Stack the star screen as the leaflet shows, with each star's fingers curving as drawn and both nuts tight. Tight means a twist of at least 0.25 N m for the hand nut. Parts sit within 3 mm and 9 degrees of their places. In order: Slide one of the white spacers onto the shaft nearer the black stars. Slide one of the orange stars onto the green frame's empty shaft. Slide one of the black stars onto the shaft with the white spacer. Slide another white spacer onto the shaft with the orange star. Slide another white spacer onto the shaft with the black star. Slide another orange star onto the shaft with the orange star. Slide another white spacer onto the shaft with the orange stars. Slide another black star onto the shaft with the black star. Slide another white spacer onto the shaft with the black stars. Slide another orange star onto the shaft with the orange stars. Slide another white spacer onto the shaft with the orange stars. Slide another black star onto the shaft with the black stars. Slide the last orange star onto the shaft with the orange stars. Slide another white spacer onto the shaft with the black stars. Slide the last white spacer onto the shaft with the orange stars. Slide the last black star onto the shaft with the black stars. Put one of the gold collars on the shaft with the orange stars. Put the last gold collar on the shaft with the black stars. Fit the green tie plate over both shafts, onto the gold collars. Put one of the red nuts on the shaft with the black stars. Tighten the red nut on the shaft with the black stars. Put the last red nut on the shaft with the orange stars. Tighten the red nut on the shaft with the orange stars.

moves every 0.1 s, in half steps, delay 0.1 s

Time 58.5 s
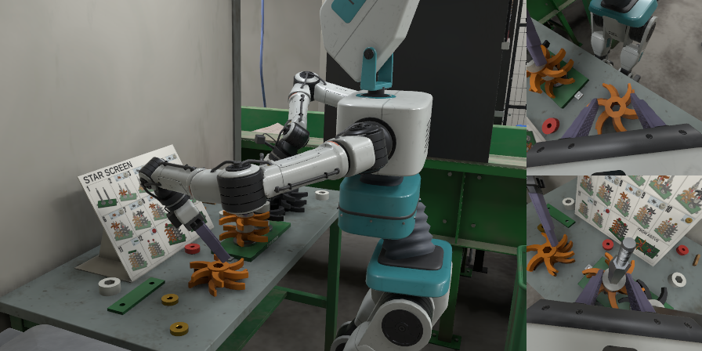C516 R486627609443582495491500600051e536544682 L476635553554582520534500406076e492571486

hold
hold
hold
hold
R498498499
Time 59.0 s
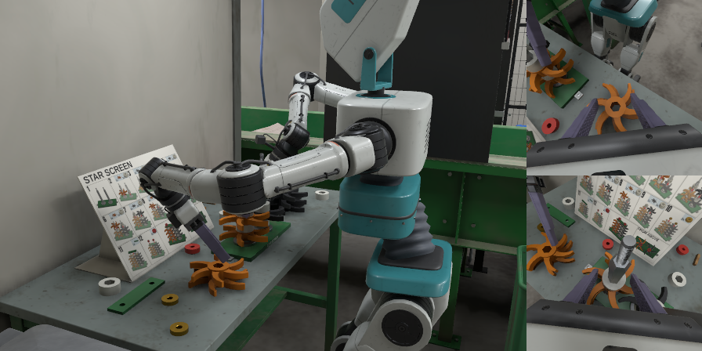C516 R486627609443582495491500600076e536545682 L476635553554582519534500406076e492572486

R498494499
R500470500500494500500
R504440499500488500500
R509416503500480500500
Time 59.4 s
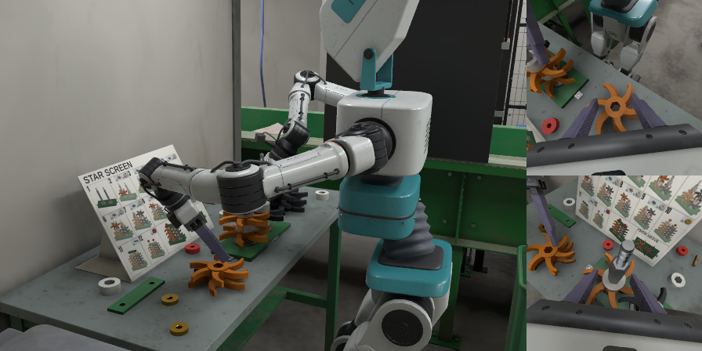C516 R486624609443582494489500599076e537543683 L476635553554582520534500406076e492572486

R512402507500472500500e561444543
R518398515500468500500e573450550
R525402524500466500500e580466555
R532410535500468500500
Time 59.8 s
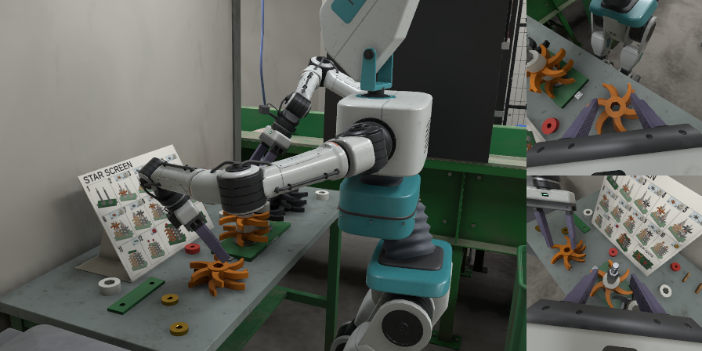C516 R489604611445582483470500595076e550532692 L476635553554582520534500406076e492572486

R538418548500468500500
R544432561501468498500
R548450573501468498500
R548470584501468498500
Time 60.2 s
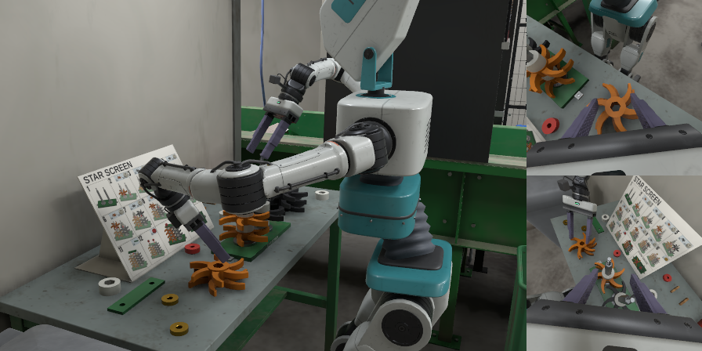C516 R497585621451582470447500585076e570532706 L476635553554582520534500406076e492571486

R550488591501468498500
R549506592501468498500
R547520592501468498500
R546534591501468498500
